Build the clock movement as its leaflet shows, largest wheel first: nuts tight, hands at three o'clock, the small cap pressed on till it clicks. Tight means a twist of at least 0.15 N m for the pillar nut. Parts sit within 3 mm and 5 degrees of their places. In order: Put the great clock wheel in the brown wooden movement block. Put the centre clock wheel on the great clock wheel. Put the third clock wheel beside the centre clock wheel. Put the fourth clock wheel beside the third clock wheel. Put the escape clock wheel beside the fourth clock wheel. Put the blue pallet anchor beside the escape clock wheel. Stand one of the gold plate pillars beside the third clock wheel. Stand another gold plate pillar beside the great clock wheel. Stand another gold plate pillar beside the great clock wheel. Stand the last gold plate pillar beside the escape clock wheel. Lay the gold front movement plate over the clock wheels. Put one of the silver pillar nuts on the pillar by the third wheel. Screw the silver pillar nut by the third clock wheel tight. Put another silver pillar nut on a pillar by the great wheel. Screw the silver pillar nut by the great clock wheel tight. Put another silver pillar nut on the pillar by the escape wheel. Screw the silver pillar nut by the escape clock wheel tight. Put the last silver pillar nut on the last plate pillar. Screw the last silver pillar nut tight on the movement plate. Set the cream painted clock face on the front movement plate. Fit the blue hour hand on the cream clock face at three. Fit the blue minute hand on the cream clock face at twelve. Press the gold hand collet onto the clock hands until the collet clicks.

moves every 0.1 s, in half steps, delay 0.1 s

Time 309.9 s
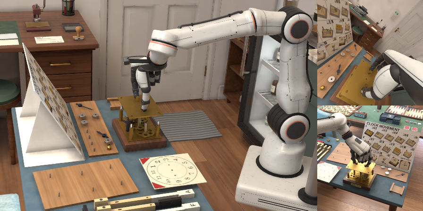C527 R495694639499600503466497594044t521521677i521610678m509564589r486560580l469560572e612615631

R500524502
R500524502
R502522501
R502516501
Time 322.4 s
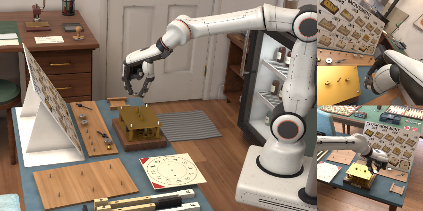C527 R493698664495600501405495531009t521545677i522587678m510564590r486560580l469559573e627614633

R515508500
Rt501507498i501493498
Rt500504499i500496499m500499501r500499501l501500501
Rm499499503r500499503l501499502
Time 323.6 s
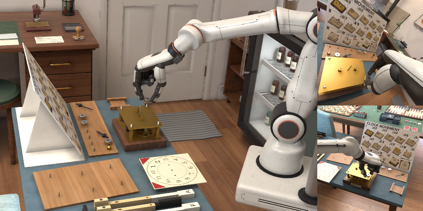C527 R502700660496600501405496531009t521545677i522588678m510562594r485559584l469557576e636615631

R502508500t500504499m500500501r500500501
R500506502r500500501
R500504502
hold
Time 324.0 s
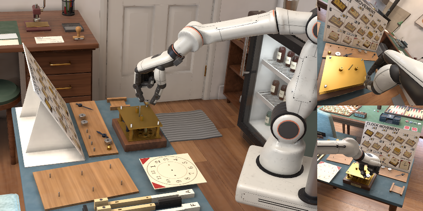C527 R502702659497600501405497531009t521545677i522588678m509562595r486559584l469557576e635615632

R502500500
hold
hold
R500504502
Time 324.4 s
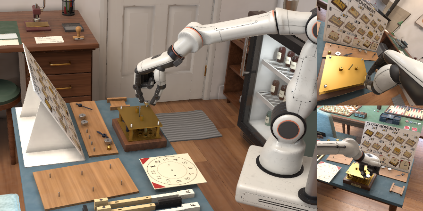C527 R502702659497600501405497531009t521545677i522588678m510562595r486559584l469557576e635615632

R500506502
R502506500
R502504500500504500500
R502504500500518500500
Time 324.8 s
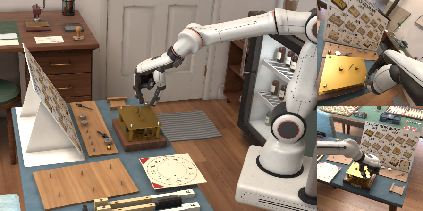C527 R502703659497600501405497531009t521545677i522588678m510562595r486559584l469557576e635615632

R502502500500532500500i501494498
R502500500500542500500t500505499i501493498
R500500500502550500500t501505499i501492498m500501499r500500499
R500500500502552500500t501506499i501491498m500501498r500501498l500501498
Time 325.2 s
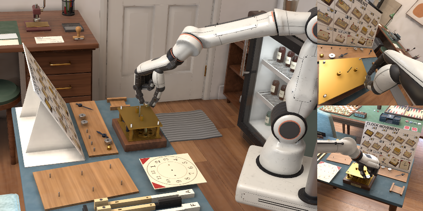C527 R501704659497600501414497550008t521546677i522588678m510562595r486559584l469557576e634615632

R500500500502554500500t501507498i501490497m500501496r500501497
R500498500502544500500t501508498r500501497l500501497
R500500500502522500500i501490497m500501497r500501497l500501498
R502500500501506498500t502509498i501491498
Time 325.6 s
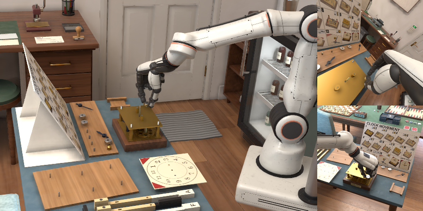C527 R501704659496600502438496578008t520546676i522586678m510563592r486560582l469558574e628614634

Rt503509498m499500498
hold
Rt502505499i501495499
Rt500501500i500499500m501500501
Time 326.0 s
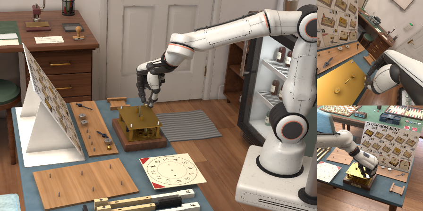C527 R501704659497600503440496580008t520546676i522587678m509564589r486561580l469559573e627614634

Rt500499500i500501500
R500500502t500498500i500501500
Rt500497500i500502499
Rt500497500
Rt500497500i500503500
Ri499503500m499499506r500498505l500500503
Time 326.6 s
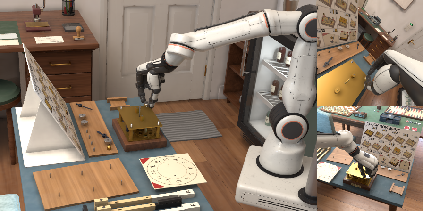C527 R501704659498600503440496580012t520543677i522589678m510564590r486561580l469559573e627614634

Rt501499500r500499506l501497507
Rr500495507l501498505
R506498509m500497506r500496506l501498507
R513500528498500499500m500497506r500498505l501499506
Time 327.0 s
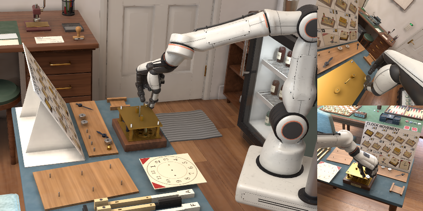C527 R501704659498600503440496580015t521541677i521593678m509562596r486559586l469557578e627614634

R502500524m500498506r500500503l501498504
R469500491498500499500r500501502l501500502
R459500461t501501500m500501502r500501502
R486500454m499501502r500501502l500500501
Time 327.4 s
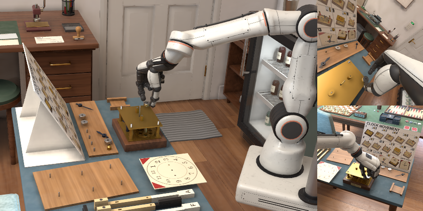C527 R500704662499600501440498580018t517537677i521593678m509559602r486556591l470555584e625614634

R525498475t503504499m499501502
R555498515t501501500m499501502r500500501
R549498541m500502502
R518500547t499499500
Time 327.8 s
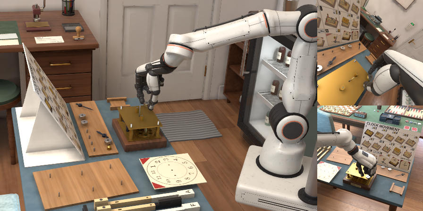C527 R502704657498600502440497580016t522541677i521596679m509560604r486557593l469555585e628614634

R475500525i500497500
R447500486
R452500458i500499500
R486498454t504504500
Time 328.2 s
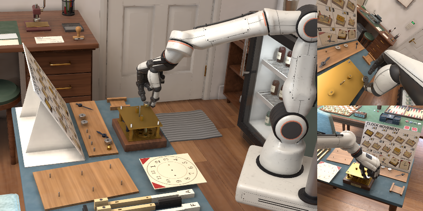C527 R500704661499600501440499580019t518537677i521593678m509562605r486557593l469555585e625614634

R525498477
R556498517
R550500543
R518502547
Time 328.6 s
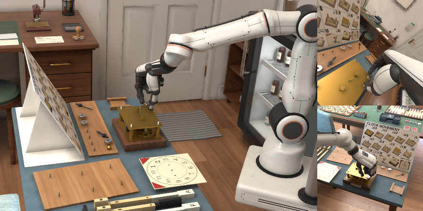C527 R502704657499600502440497580017t521541677i522596679m509562605r486557593l469555585e628614634

R477498524
R449498484
R454500458
R485500456
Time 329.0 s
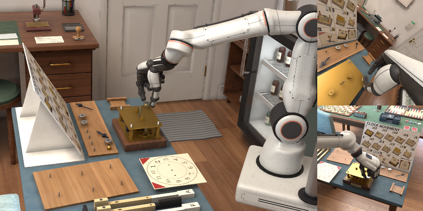C527 R502704663499600501440499580017t519539677i522593678m509562605r486557593l469555585e625614634

R525498477
R555498515
R549498541
R518500547
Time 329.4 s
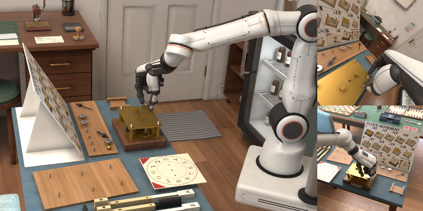C527 R502704657498600502440497580017t521540677i522596679m509562605r486557593l469555585e628614634

R477498524i500497499
R447500486i500499500
R453500460
R487500456
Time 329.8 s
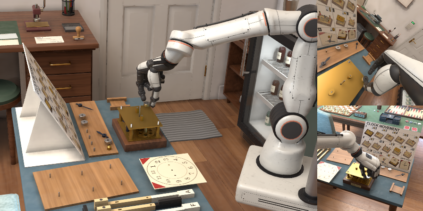C527 R500704661499600501440499580019t518537677i522592678m509562605r486557593l469555585e625614634

R525500477t501503499
R555498515
R549498541t500500499
R517500545t500499500
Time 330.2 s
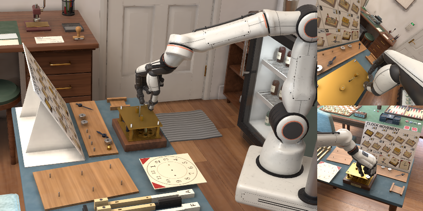C527 R502704657499600502440497580016t522541677i522596679m509562605r486557593l469555585e628614634

R475498525
R448500488
R453500460
R487500456t504505500
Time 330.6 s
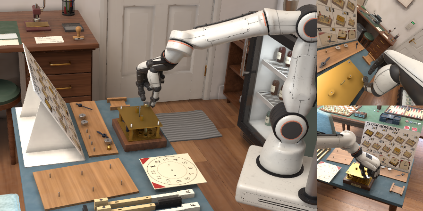C527 R500704661499600501440499580020t518536677i522593678m509562605r486557593l469555585e625614634

R527498477
R555498515t500501500
R556498533
R534500522
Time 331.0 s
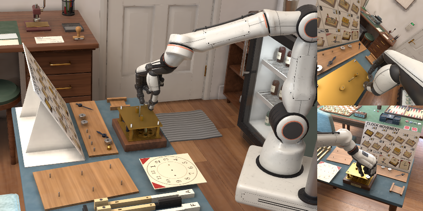C527 R502704657498600502440497580017t522541677i522596679m509562605r486557593l469555585e628614634

Ri500496499
R500500502i500499500
hold
R496500509
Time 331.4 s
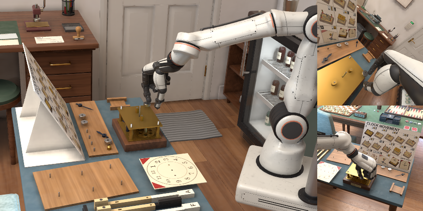C527 R507704660499600501440498580015t521541677i522592678m509562605r486557593l469555585e632615634

R483500523
R465500517
R449500486
R455500460
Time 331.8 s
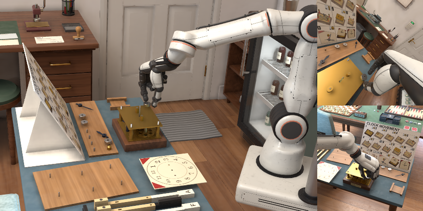C527 R503704663499600501440499580015t521541677i522592678m509562605r486557593l469555585e627614634

R484498454
R527498477
R555498515
R550498543
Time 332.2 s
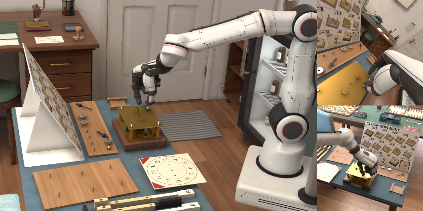C527 R498704656499600502440498580016t521540677i522592678m509562605r486557593l469555585e624614634

R518500547i499496499
R477500524
R449500486
R455500460
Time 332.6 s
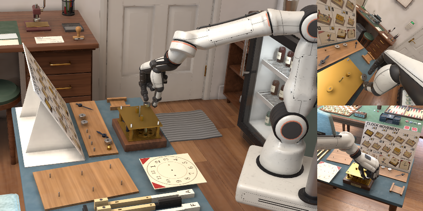C527 R503704663499600501440498580015t521541677i522592678m509562605r486557593l469555585e628614634

R484498454
R525498477
R555498515
R549500541
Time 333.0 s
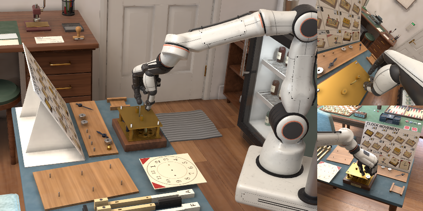C527 R499704656499600502440498580015t521540677i521592678m509562605r486557593l469555585e624614634

R517502545
R477498524
R447498486
R453500460
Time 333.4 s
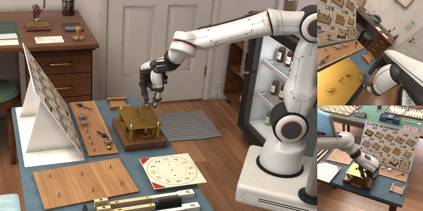C527 R503704663499600501440498580015t521540677i521592678m509562605r486557593l469555585e628614634

R487500456
R527498477
R555496515
R550498543
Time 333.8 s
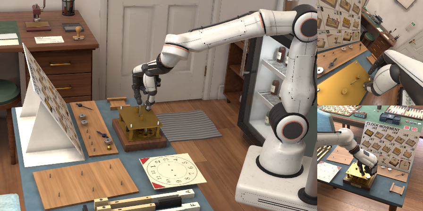C527 R500704655499600502440498580015t521540677i521592678m509562605r486557593l469555585e624614634

R517502545
R475500525
R447500486
R453500460
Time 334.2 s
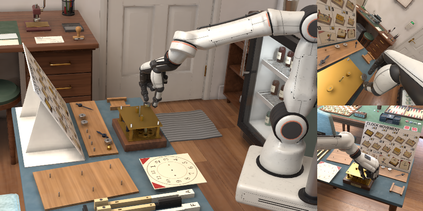C527 R503704663499600501440498580015t521540677i521592678m509562605r486557593l469555585e628614634

R487498456
R527498477
R555498515
R549500541
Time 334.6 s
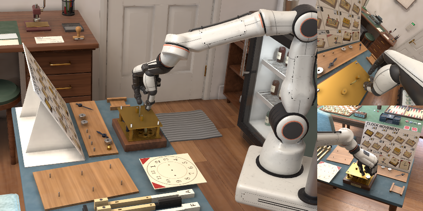C527 R498704656499600502440498580015t521540677i521592678m509562605r486557593l469555585e624614634

R517502545
R475498525
R447498486
R453500460
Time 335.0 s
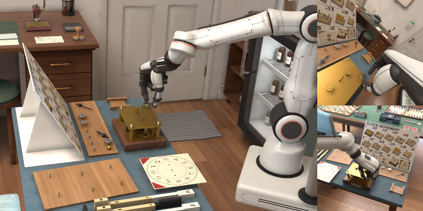C527 R503704663499600501440498580015t521540677i521592678m509562605r486557593l469555585e628614634

R487500456
R527500477
R555498515
R549498541
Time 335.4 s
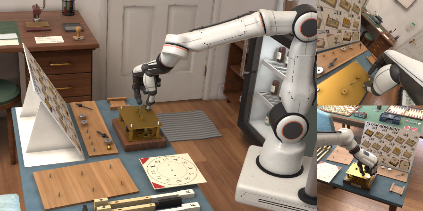C527 R500704656499600502440498580015t521540677i521592678m509562605r486557593l469555585e624614634

R517500545
R475498525
R447500486
R453500460
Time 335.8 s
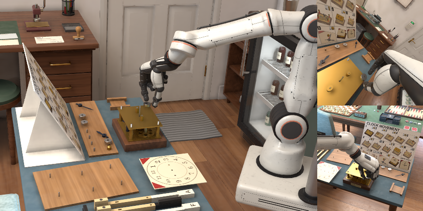C527 R503704663499600501440498580015t521540677i521592678m509562605r486557593l469555585e628614634

R487500456
R525500477
R553498516
R554498534
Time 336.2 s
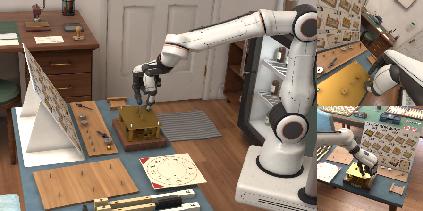C527 R500704656499600502440498580015t521540677i521592678m509562605r486557593l469555585e624614634

R534500522
Ri500497499
hold
hold
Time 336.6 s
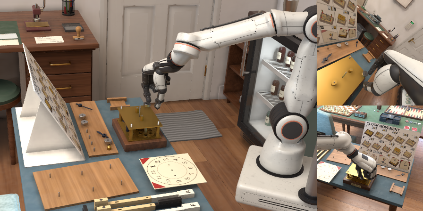C527 R507704660498600501440498580015t521540677i521592678m509562605r486557593l469555585e632615634

hold
R490498517i500501500
R476498527
R455500503
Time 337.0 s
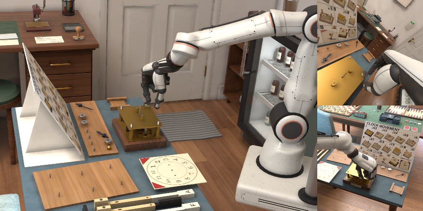C527 R506704661499600502440498580015t521541677i522592678m509562605r486557593l469555585e631615634

R447500468
R472498453
R512500464t503505499
R548498500t501501500
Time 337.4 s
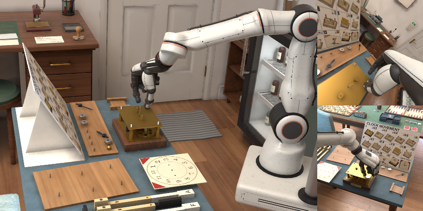C527 R497704657500600501440499580016t521540677i522592678m509562605r486557593l469555585e622614634

R558498535
R532500548i499498500
R492500535
R457500500
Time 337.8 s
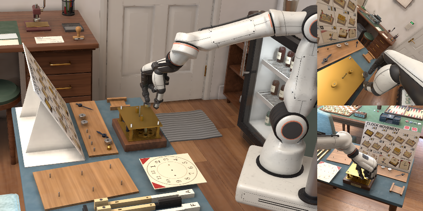C527 R506704661498600501440498580016t522541677i522593678m509562605r486557593l469555585e631615634

R445500468
R470500456
R510500465t503504499
R547498499t500501500
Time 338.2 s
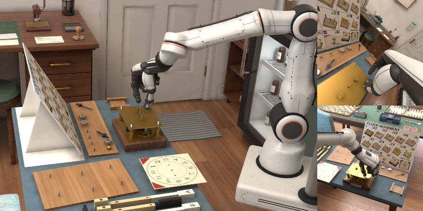C527 R497704657499600501440499580016t521540677i521593678m509562605r486557593l469555585e622614634

R557498529
R524500529496500499500
R482502509495500495500
R473502499
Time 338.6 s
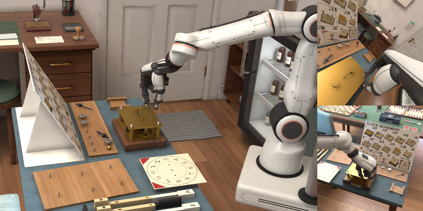C527 R505704659499600501440498580016t521541677i521594679m509562605r486557593l469555585e630614634

R489504499500500498500
hold
R502500501
hold
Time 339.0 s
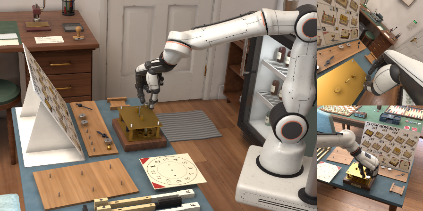C527 R501705659501600499440501580015t521541677i521593678m509562605r486557593l469555585e625614634

hold
hold
hold
R500502500
Rt500499499
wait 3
Rt500500501i500496500
Rt500502501i500494500
